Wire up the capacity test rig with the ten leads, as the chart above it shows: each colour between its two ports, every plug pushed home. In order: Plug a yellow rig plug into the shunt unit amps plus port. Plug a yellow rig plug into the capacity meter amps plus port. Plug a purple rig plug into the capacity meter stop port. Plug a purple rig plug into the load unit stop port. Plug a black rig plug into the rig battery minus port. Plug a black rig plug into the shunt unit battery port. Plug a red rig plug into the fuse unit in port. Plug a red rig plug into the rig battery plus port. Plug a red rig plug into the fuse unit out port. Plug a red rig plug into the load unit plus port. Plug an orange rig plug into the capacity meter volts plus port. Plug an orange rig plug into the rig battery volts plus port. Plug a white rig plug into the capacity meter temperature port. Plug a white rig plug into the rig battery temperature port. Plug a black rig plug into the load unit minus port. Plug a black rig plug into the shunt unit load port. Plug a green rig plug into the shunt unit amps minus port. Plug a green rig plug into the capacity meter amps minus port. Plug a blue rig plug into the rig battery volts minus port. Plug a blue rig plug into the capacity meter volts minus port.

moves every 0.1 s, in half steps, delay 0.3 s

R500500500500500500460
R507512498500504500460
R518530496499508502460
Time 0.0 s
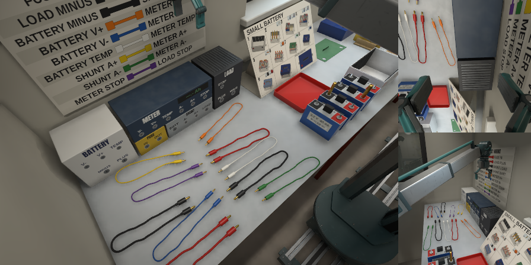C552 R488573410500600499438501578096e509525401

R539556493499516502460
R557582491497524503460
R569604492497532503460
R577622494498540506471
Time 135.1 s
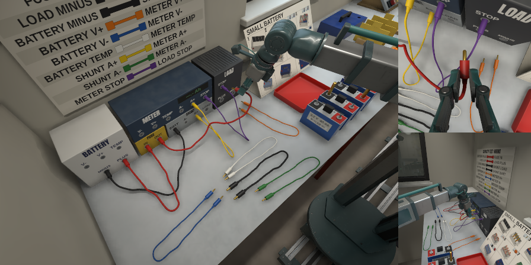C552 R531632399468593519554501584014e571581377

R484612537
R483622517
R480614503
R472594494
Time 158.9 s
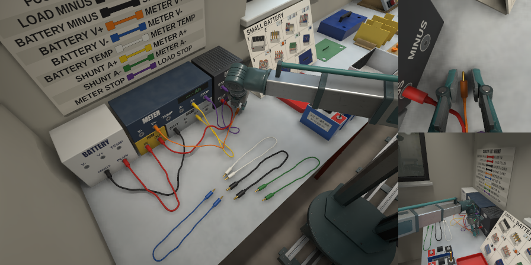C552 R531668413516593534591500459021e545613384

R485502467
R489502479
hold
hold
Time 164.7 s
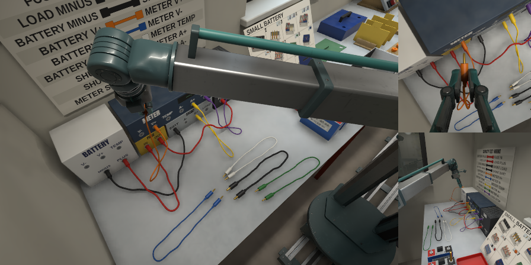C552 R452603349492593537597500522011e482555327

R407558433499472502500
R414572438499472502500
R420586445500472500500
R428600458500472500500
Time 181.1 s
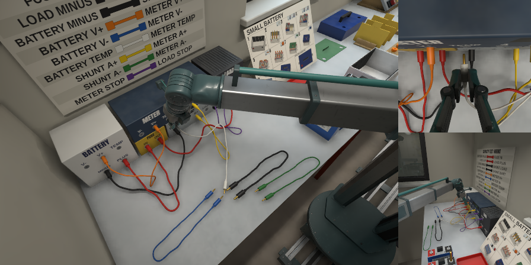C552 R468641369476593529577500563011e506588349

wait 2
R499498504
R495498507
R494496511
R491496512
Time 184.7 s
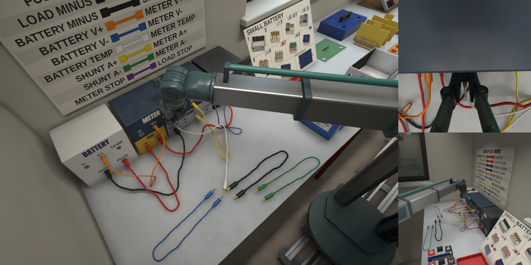C552 R464643374477593527577501563012e502590355

R503490497
R509468488
R517454477500492500500
R528452466500478500500
R536466454500460500489
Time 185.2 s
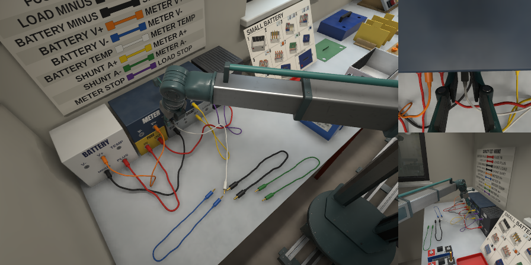C552 R464642374477593527577501563022e502590355

R546482447500442500500
R551496442499428502500
R557506440499420502500
R559512439499416502500
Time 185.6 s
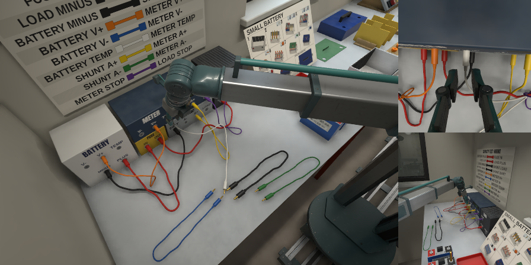C552 R469636369474593524569501572018e507585352

R560518437499414502500
R560522437499414502500
R560526437497414501500
R560528437497414501500
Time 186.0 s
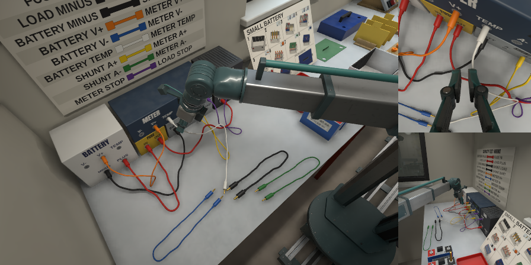C552 R477637360466593511534501594011e519585349

R559530439497414501500
R561532440499414502500
R563534440499414502500
R563538440499414504500
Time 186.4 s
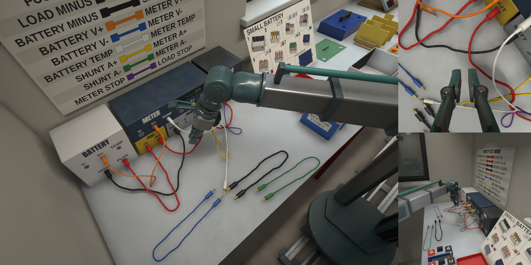C552 R487640350464593494490502599011e530588349

R561542440497414501500
R560544441497414501500
R558544443497414501500
R554546446497414501500
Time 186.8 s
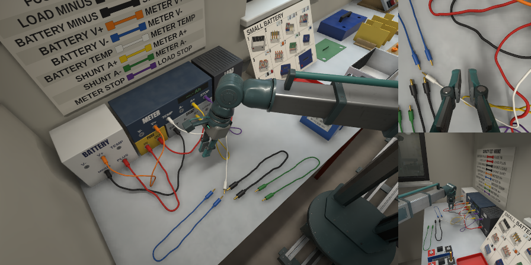C552 R497646341469593479448502585011e537593348

R550550446499414502500
R546550451499418502500
R541546458499428502500
R533538468497446501500
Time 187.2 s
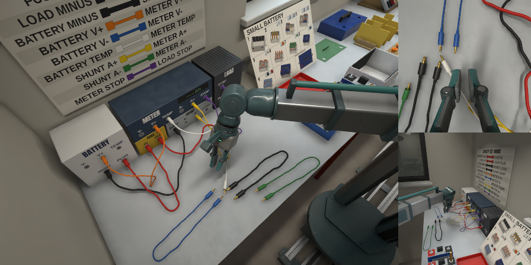C552 R505653333481592466416502554011e540599347

R520522482498466499500
R510512491
R503504497500494500500
hold
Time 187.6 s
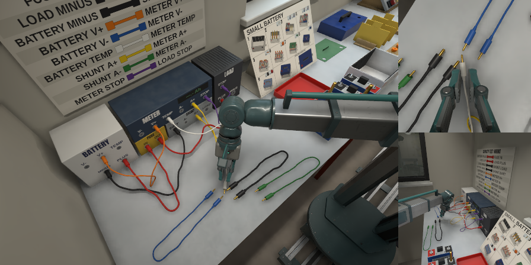C552 R511660327493592461402501520011e539605344

hold
hold
R504510518500502500504
R506518534
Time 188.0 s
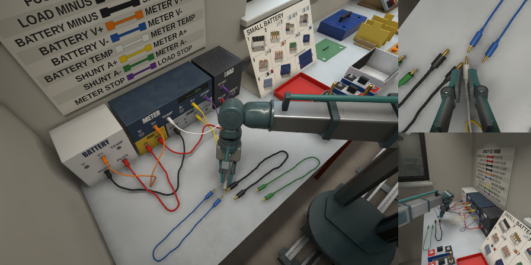C552 R512660326495592460401501515011e538606343

R507526550502504501500
R505530551502504501500
R502532539
R502536524
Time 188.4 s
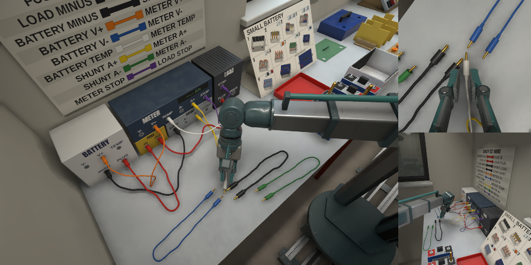C552 R513662329495592460401501516015e539607345

R500532511
R501526503500500500527
R499516502
hold
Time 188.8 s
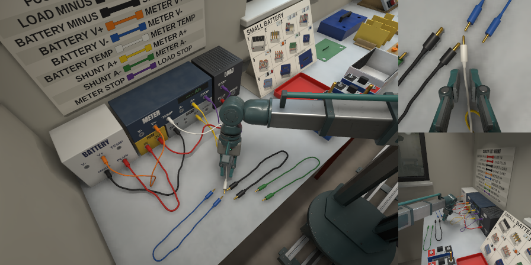C552 R513667335494592461402501518015e540611350

hold
R500502500
hold
hold
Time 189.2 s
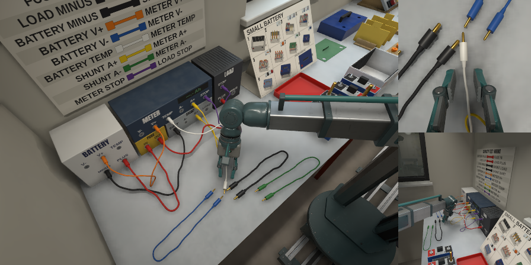C552 R513670335494592461402501518034e540614351

R501500498
R498498493
R498498482
R495498473
R492500463
R492500459500500500492
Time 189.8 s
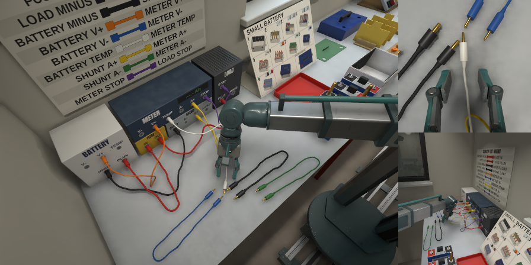C552 R513670335494592461402501518042e540614350

R494502466
R496502475
hold
hold
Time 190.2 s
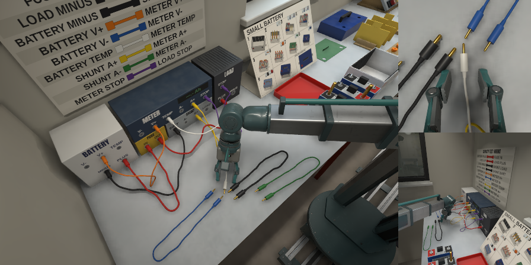C552 R512669330494592461402501518042e539614346

hold
hold
hold
hold
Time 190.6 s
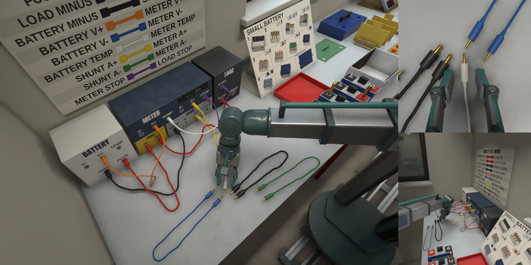C552 R512670327494592461402501518034e539614344

hold
hold
R499502497
hold
hold
R500502496
R500502494500500500466
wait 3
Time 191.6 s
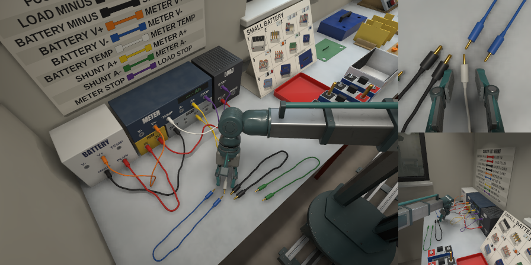C552 R512670327494592461402501518034e539614344

hold
hold
hold
hold
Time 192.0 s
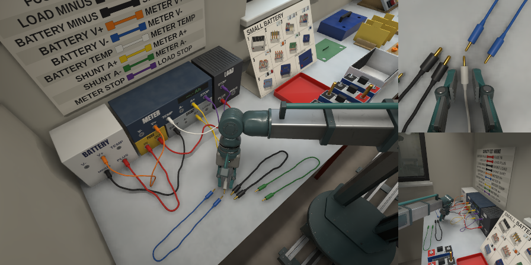C552 R512670326493592461402500518017e539614343

R502500501
R502486501
R500468500501504498500
R494438500501522498500
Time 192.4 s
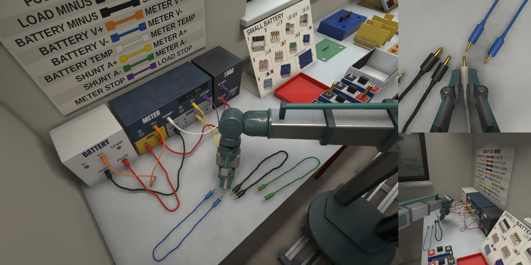C552 R512670326493592461402500518011e539614343

R487412501501542498500
R482392504500560500500
R476382506500570500500
R472386507500574500500
